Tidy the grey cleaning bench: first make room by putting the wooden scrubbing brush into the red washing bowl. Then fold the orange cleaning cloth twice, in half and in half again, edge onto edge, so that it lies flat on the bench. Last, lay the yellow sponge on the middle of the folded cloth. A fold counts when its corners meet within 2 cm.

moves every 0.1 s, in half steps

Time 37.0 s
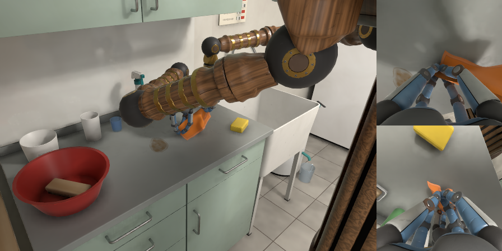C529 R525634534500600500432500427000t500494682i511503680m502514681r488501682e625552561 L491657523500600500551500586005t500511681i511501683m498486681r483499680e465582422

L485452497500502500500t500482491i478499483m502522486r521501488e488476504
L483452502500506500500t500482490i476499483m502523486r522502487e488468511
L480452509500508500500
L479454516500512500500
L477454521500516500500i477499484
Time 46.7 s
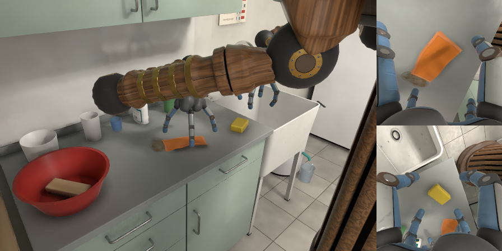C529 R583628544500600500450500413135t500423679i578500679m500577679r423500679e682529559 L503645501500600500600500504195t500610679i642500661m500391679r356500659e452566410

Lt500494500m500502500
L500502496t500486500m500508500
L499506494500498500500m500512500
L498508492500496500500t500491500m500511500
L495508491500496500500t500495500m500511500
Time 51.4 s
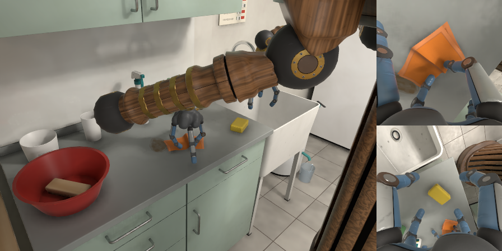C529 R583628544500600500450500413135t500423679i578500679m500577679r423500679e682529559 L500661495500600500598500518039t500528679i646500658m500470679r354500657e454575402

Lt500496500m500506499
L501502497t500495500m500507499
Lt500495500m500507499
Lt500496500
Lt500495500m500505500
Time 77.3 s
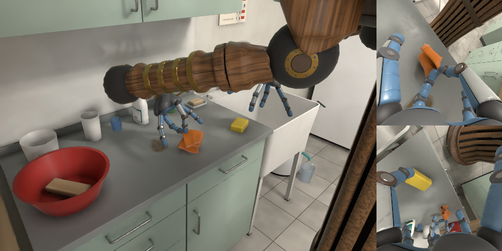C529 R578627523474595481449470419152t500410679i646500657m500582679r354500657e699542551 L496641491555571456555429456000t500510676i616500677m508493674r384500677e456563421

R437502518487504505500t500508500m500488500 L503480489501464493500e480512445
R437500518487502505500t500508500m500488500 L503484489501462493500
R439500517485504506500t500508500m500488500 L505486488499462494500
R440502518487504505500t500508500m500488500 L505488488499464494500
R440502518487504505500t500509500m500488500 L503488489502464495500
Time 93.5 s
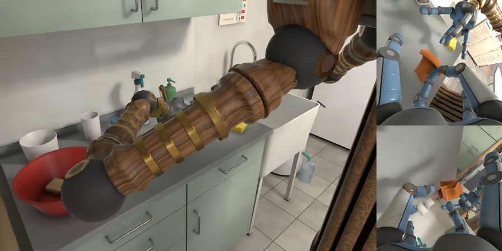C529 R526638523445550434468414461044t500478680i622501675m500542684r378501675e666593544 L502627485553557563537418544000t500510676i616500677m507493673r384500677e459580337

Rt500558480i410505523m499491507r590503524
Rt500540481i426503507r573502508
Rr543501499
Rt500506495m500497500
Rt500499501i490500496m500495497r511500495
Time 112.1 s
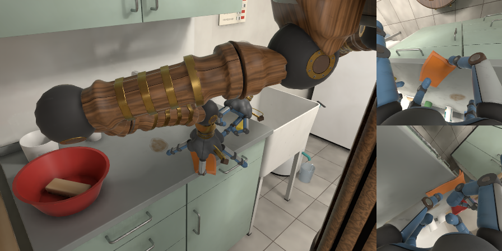C529 R537650498451577459441436450015t500500679i534500632m500534632r465500632e667567557 L518655455508592539476540411069t500544679i646500658m500455679r354500657e445556357

R421516505508472494500 L514528484534510496500t500490497i495500504m500514496r503500503
R434516503506476494500 L511530487536506495500t500498500i501500500m500503500r500499500
R451516501504482495500 L510532488537506496500t500494499i500500501m500508498r501500501
R468516499504488498500 L506528490532504497500t500503502i503500498m500497502r499500499
R484512499503492501500 L506520494521502498500t500498499i499500501m500504499r500501500e549536434
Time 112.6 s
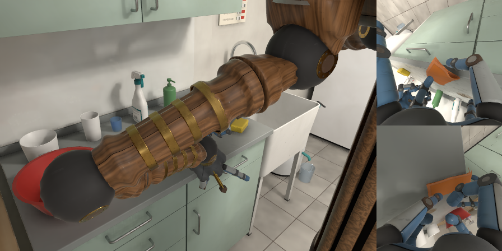C529 R520655498465581454450442436015t500500679i534500632m500534632r465500632e641566559 L521662453514575565471566431054t500537678i645500658m500464677r355500658e460570326

R491508500 L504512500514502497500t500503501i501500499m500496502r499500499e539530454
R494508501500498500500 L504512498510502497500e556542443
R493508499500496500500 L503514494508502498500t500502501e590564423
R492506497502496499500 L504508498513502500500e616578420
R495508498502498499500 L506502515515502499500e596572451
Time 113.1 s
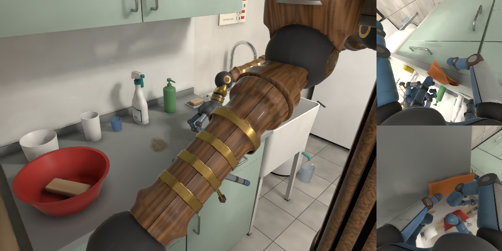C529 R517657498467582453453443433015t500500679i534500632m500534632r465500632e636568558 L522666453517566573471574440060t500540679i646500657m500460679r355500659e482585307

R496510500 L510502531513502500500e553554493
R496514502 L511504537510500502500e516536517
R498516501 L510502536509500500500e492522527
R500512500 L508498523e487510523
L504498507
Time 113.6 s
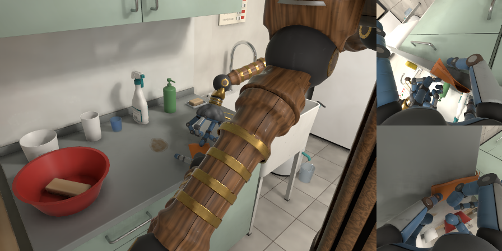C529 R516661498468582453453443433014t500501678i534500632m500534632r465500632e634570557 L524666462518559579470580447060t500540679i646500657m500460679r355500659e487594309

L504498498
hold
R502498499t500499500
R502500499500498500500
hold
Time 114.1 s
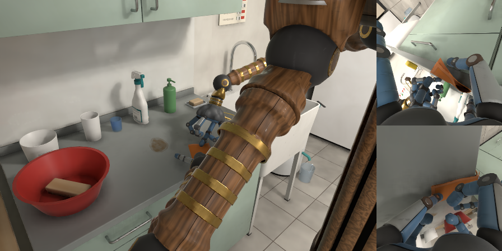C529 R516661498468582453453443433014t500500678i534500632m500534632r465500632e634570557 L524666462518559579470580447060t500540679i646500657m500460679r355500659e488594309

R502498499 L504498503
Rt500499501 L504498503
hold
hold
R503500501 L503492496t500497500m500503500
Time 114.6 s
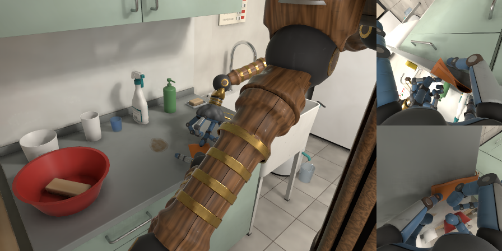C529 R516661498468582453453443432014t500500679i534500632m500534632r465500632e634570557 L524666462518559579470580447060t500540679i646500657m500460679r355500659e488595310

R503502501 L502484495t500496500m500505500
R502502499 L500480496t500496500
R502502499 L500480496497498499500t500496500m500505500
Rt500498501 L499482494496498497500t500496500m500505500
L497486495496498497500t500496500m500505500
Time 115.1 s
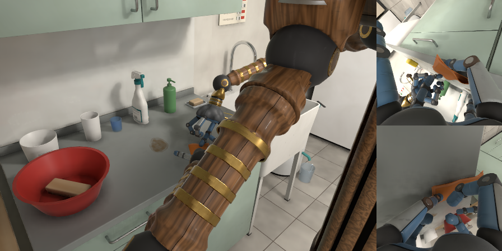C529 R516662498468582453453443432013t500502678i534500632m500534632r465500632e634570557 L523661461518560578472579445046t500533679i646500657m500467679r355500659e486592308

Rt500497502 L498488496t500496500m500505500
Rt500496502 L499490498497498499500t500496500m500505500
L500494496496498497500t500496500m500505500
L500496496496498497500t500496500m500505500
Rt500495502 L498500496496498497500t500496500m500505500
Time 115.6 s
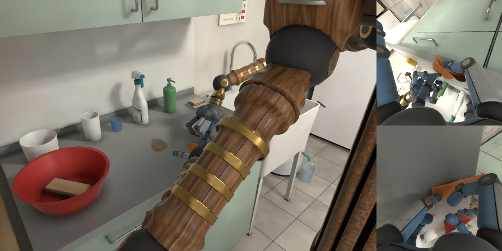C529 R516662498468582453453443432013t500501678i534500632m500534632r465500632e634570557 L522659460518562576475578442033t500527679i646500657m500474679r355500659e485590308

L498502496497498499500t500496500m500506500
L500502496497498499500t500496500m500506500
Rt500495503 L503500496496498497500t500495500m500506499e489496508
L502500499t500495500m500506499e487494509
Lt500495500m500506500e492498506
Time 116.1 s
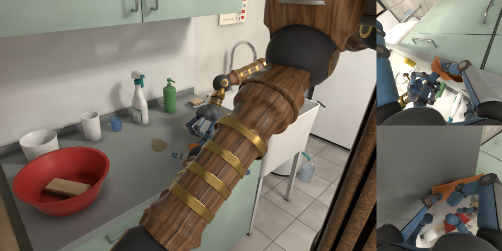C529 R516661498468582453453443433014t500500678i534500632m500534632r465500632e634570557 L522660459517564575477577440017t500520679i646500657m500483679r355500659e484590309

Lt500495500
Rt500495503 Lt500495500m500505500
Lt500495500m500506500
Lt500495500m500506500
Rt500494503 Lt500495500m500506500
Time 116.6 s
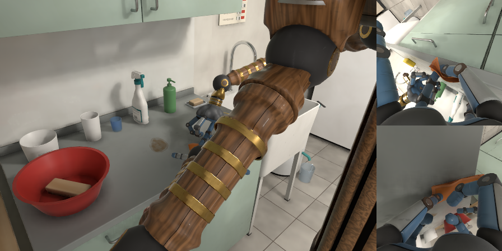C529 R516661498468582453453443433014t500501678i534500632m500534632r465500632e634570557 L522660459517564575477577440002t500512679i646500657m500490680r355500659e484590309

Lt500495500m500507501
Lt500494500m500508500
Lt500493499
hold
Rt500494503 Lt500487492i497500503m500520490r501500500
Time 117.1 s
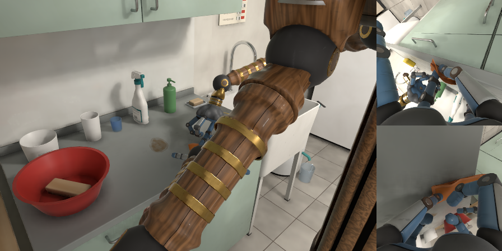C529 R516661498468582453453443433014t500501678i534500632m500534632r465500632e634570557 L522660459517564575477577440000t500511682i646500657m500491683r355500659e484590309

Lt500478486i493500506m500534480r504500503
Rt500493503 L503490505494496501500t500471480i493500506m500544470r507500506e490504515
L503476514483490502500i492500506m500541471r507500505e472512542
L503466523474486502500i492500506r505500504e463524567
Rt500494504 L503464528470484502500i492500506r505500503
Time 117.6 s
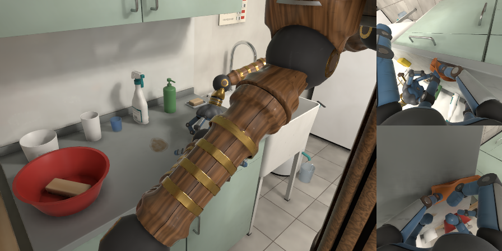C529 R516661498468582453453443433015t500500678i534500632m500534632r465500632e634570557 L521655463511574566482567428000t500511681i635500666m500495682r367500668e479592316

L504464529470484502500i492500505r507500504
L504470529469484501500i492500505r505500503
L502474529467484502500i492500505r507500504
L500476530467482502500i492500505r507500504
Rt500492503 L500480534467482502500i493500504
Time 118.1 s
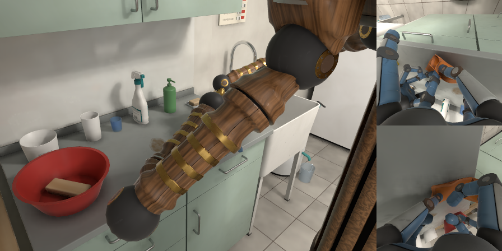C529 R516661498468582453453443433014t500501679i534500632m500534632r465500632e634570557 L521648470503590543495543410000t500511681i623500674m500494682r377500674e472604346

L502484533467486502500i496500502r505500502
L500488534467488502500
L501490536467488502500i498500500r503500501
L500496538467488502500i498500501r504500502e493490628
L498502539466490500500i497500501e480464624
